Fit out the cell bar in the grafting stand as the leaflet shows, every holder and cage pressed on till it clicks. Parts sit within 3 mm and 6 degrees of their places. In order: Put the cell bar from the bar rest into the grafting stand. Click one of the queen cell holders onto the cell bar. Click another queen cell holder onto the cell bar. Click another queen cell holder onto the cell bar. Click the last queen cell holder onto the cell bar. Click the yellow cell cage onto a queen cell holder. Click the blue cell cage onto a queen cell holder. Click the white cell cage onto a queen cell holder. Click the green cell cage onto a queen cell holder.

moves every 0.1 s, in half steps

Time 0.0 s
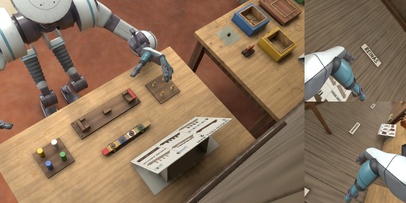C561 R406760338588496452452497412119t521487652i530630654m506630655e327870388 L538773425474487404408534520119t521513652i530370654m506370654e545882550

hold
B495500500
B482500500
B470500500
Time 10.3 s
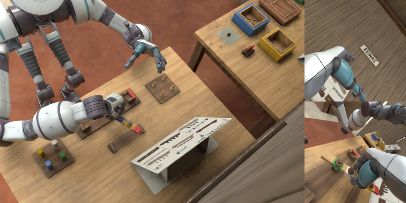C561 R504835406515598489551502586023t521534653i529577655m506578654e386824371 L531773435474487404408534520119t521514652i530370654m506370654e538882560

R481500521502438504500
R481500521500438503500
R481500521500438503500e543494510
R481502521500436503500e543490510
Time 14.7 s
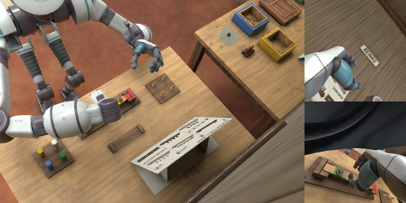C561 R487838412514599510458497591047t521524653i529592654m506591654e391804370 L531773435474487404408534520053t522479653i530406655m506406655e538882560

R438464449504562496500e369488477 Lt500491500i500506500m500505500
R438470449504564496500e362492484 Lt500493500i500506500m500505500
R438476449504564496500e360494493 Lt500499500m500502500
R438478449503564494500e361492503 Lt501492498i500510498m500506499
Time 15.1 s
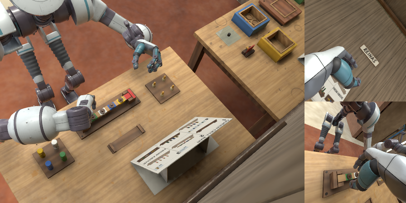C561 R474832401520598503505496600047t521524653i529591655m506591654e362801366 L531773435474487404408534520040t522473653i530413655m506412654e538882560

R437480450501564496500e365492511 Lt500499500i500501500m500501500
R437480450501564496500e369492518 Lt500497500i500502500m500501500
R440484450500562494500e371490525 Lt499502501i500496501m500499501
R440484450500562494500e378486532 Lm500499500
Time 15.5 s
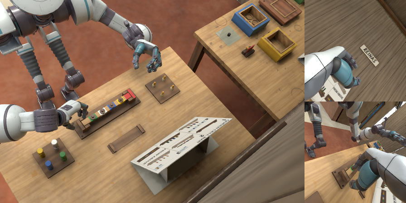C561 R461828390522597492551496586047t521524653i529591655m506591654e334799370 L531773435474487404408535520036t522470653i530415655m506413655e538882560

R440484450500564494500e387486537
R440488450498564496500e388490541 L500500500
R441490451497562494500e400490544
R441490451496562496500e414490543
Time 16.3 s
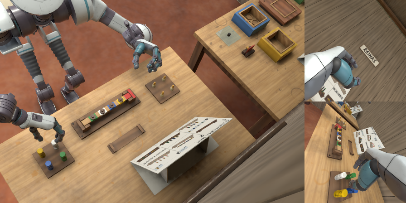C561 R434824367508596472600493507047t521524653i529591655m506592654e296795388 L531773435474487404408535520037t521471653i530414655m506413654e538881560

R450514457496556499500e464500527
R460520463497546500500
R476522475497528500500
R488522489496514502500
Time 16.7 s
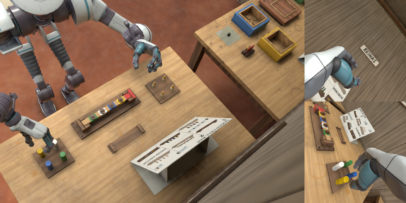C561 R427828360501595470597492478047t521524653i529591655m506592654e289796392 L531773435474487404408535520037t521471653i530414655m506413654e538882560

R496514496
R499508499499502501500
hold
hold
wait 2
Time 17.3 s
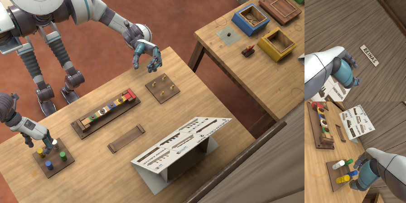C561 R426830360499595469597493477047t521524653i529591655m506592654e289796392 L531773435474487404408534520037t521471653i530414655m506413654e538882560

L497502497501500499500
L493502490505502494500
L487504482508502491500e518482498
L482508478512504487500e521478492
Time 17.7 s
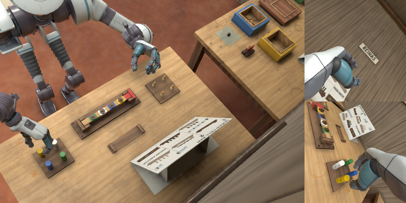C561 R426830360499595469597493477047t521524653i529591655m506592654e289796392 L529774432472493404410538523037t521471653i530414655m506413654e540879560

L478512474516504482500e525470496
L473516470519504479500e533458500
L472520469522506476500e537450501
R500502500 L472526469527506473500e540444504
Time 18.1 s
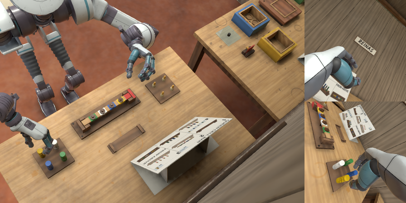C561 R426830360499595469597493477047t521524653i529591655m506592654e289797392 L523779425469512406418548532037t521471653i530413655m506413654e546872559

L472532469530506470500e541436505
L475540471531506466500e543430510
L481546477534508463500e543426515
L489550482537508460500
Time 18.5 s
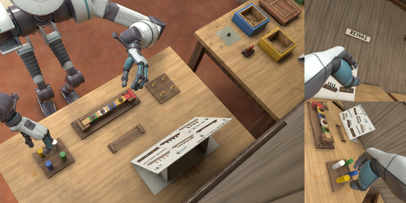C561 R426830360499595469597493477047t521524653i529591655m506592654e289797392 L518789419473542413434558548038t521471653i530413655m506413654e555858560

L497554489538508459500
L506560497539506460500
L516562506539506460500e527416530
L525562517541508462500e524414539
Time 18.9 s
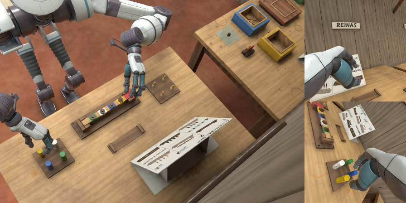C561 R426830360499595469597493477047t521524653i529591655m506592654e289796392 L520804420487571431455558568038t521471653i530413655m506413654e562841565

L532560527541508462500e519416542
L541558535541506464500e513420542
L548554542540506469500e508426545
L550552549540508471500e503432547
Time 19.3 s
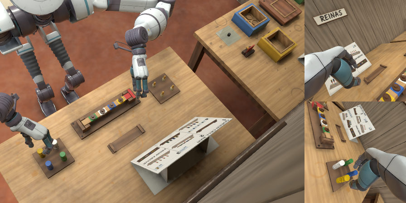C561 R426830360499595469597493477047t521524653i529591655m506592654e289796392 L530818429505589455472545585038t521471653i530413655m506413654e565823574

L552546556537508474500e498440550
L552540559534506477500e495448550
L549536562532506480500e491454546
L545530560531506485500e489456541
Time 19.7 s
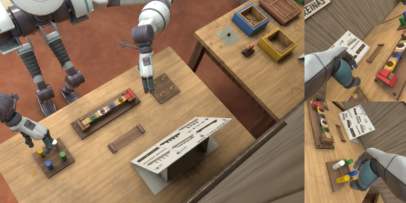C561 R426830360499595469597493477047t521524653i529591655m506592654e289797392 L542827443519595477483526595038t521471653i530413655m506413654e563812585

L542526558528506488500e489464539
L539522555525506490500e489472536
L532520551522504493500e490482529
L527514544518504495500e490484526
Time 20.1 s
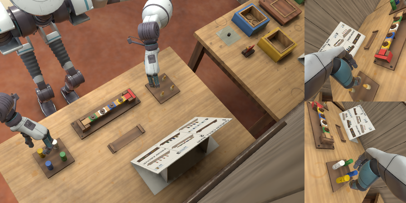C561 R426830360499595469597493477047t521524653i529591655m506592654e289797392 L550832455525596493488510599038t521471653i530413655m506413654e561805593

L521512536514504497500e491486522
L515508528510502498500e492488517
L509506519507500498500
L506504511504500498500
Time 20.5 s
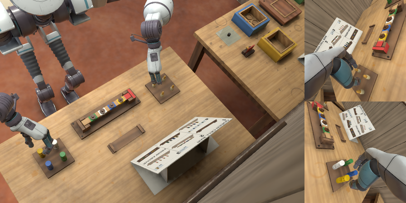C561 R426830360499595469597493477047t521524653i529591655m506592654e289797392 L553834461527596499490504599038t521471653i530413655m506413654e559803598

hold
hold
hold
L501508499
L503520497
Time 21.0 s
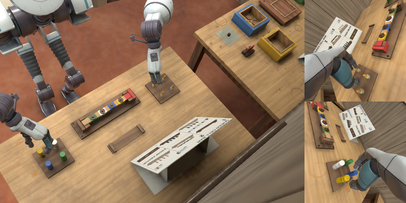C561 R426830360499595469597493477047t521524653i529591655m506592654e289797392 L554834461527596500490503599038t521471653i530413655m506413654e559803598

L503534497
L501544496
L500550497
L501550499
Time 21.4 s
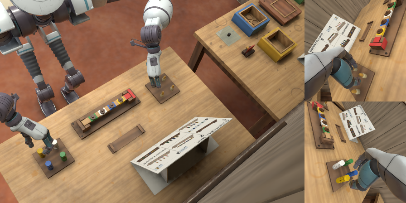C561 R426830360499595469597493477047t521524653i529591655m506592654e289797392 L554843460527596500490503599038t521471653i530413655m506413654e559804598

L500546500
L500538500
L500528500
L500520500
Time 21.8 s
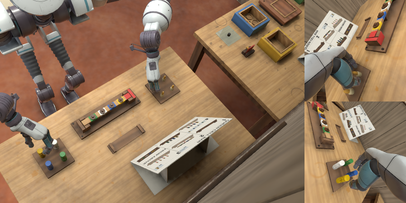C561 R426830360499595469597493477047t521524653i529591655m506592654e289797392 L554852460527596500490503599038t521471653i530413655m506413654e558805599

hold
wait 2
L500500500
hold
L500502500
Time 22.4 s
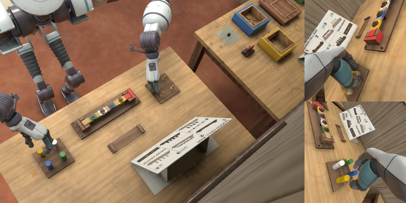C561 R426830360499595469597493477047t521524653i529591655m506592654e289797392 L554853460527596500490503599038t521471653i530413655m506413654e558805599

L500506500
L500506500
L500506500
L500506500
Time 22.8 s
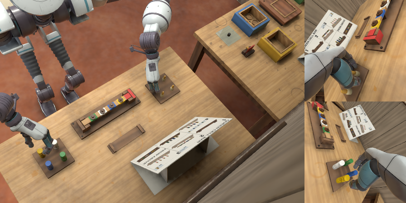C561 R426830360499595469597493477047t521524653i529591655m506592654e289797392 L554854460527596499490504599037t521471653i529414655m506413654e558805599

L500500500
hold
hold
hold
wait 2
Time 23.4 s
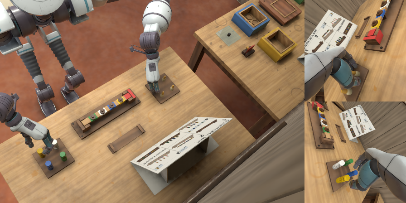C561 R426830360499595469597493477047t521524653i529591655m506592654e289797392 L554854460527596500490503599038t521471653i530413655m506413654e558805599

Lt500498500i500502500m500501500
Lt500495500i500506500m500505500
L500500500t500495500
Lt500495500i500506500m500505500
Lt500496500i500506500m500505500
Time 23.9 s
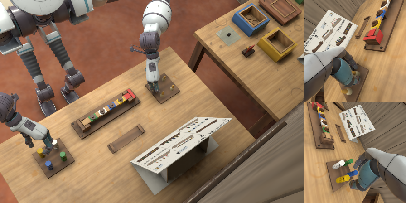C561 R426830360499595469597493477047t521524653i529591655m506592654e289797392 L554854460527596500490503599026t522465653i529420655m506418654e558805599

Lt500496500i500506500m500505500
Lt500496500i500507500m500505500
Lt500496500i500507499m500505500
Lt500496500i500507499m500505500
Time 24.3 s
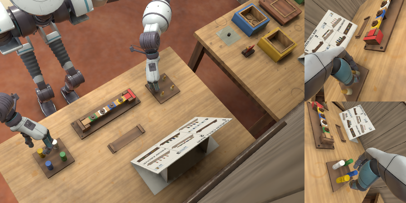C561 R426830360499595469597493477047t521524653i529591655m506592654e289797392 L554854460527596500490503599015t522461654i529427655m506425654e558805599

Lt499500500i500502499m500505500
Lm500505500
Lm500505500
Lt501500500m500505500
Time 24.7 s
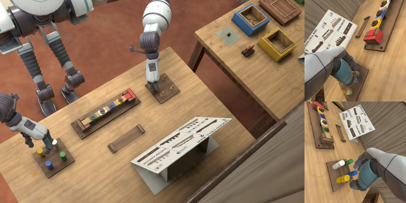C561 R426830360499595469597493477047t521524653i529591655m506592654e289797392 L554854460527596500490503599013t521462654i530427654m506431655e558805599

Li501500500m500505500
Lt501495499i500502500m500500499
Lt501489498i500505499m500500499
Lt501484496i499508497m500501498
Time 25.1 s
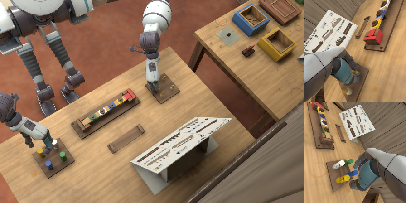C561 R426830360499595469597493477047t521524653i529591655m506592654e289797392 L554854460527596500490503599010t521460653i530427655m506432654e558805599

Lt501488497
Lt501492498i500507498
hold
Li500507498
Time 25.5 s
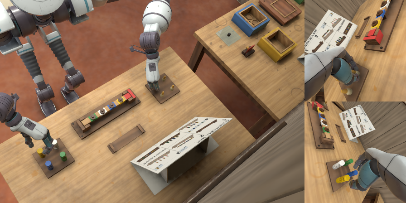C561 R426830360499595469597493477047t521524653i529591655m506592654e289797392 L554854460527596500490503599009t521459653i530427655m506433653e558805599

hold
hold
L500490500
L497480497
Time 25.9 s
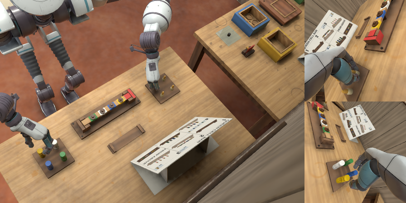C561 R426830360499595469597493477047t521524653i529591655m506592654e289797392 L554852460527596500490503599009t521459653i530427655m506433653e558805599

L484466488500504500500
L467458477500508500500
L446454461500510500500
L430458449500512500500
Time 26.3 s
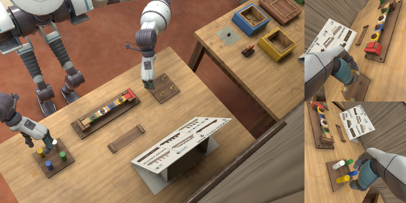C561 R426830360499595469597493477047t521524653i529591655m506592654e289797392 L545843454527596498496504600009t521459653i530427655m506433653e561807592

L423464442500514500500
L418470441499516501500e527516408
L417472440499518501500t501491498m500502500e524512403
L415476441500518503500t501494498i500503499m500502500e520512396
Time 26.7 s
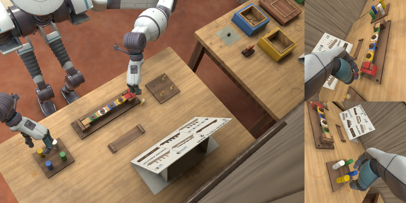C561 R426830360499595469597493477047t521524653i529591655m506592654e289797392 L527836441526596494509504600000t522450651i530434653m506435653e567811572

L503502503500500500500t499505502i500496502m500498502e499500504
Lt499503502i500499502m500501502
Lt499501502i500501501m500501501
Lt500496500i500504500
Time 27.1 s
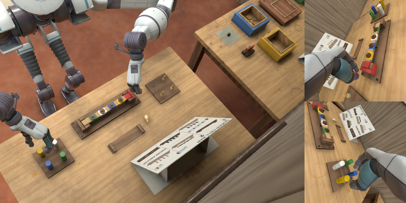C561 R426829361499595469597493477047t521524653i529591655m506592654e289797392 L530837443526596494507505600000t521453653i530433654m506435655e567811572

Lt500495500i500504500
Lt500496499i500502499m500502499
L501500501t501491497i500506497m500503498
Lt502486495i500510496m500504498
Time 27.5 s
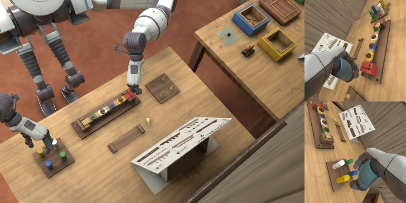C561 R426830360499595469597493477047t521524653i529591655m506592654e289797392 L530837443526596494507504600000t521449653i530435654m506437653e567811572

hold
Lt501491497i499504499m500504498
Lt500508502i499486503m501509490
Lt500528505i497464505m502515467
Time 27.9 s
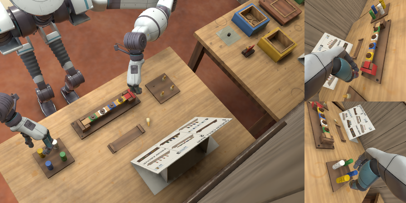C561 R426830360499595469597493477047t521524653i529591655m506592654e289797392 L530837443526596494507504600000t522451653i529428656m506443647e567811573

Lt498549503i494448501m503510450
Lt498547500i494456497m501499453
Lt502532497i495475495
Lt502523495i497484495m500496491
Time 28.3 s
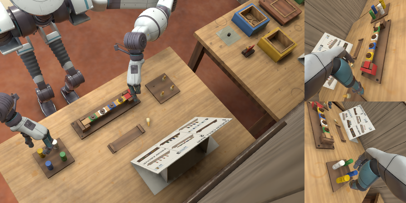C561 R426830360499595469597493477047t521524653i529591655m506592654e289797392 L530837443526596494507504600069t521502655i523379656m508447594e567811573

Lm500498498
hold
hold
hold
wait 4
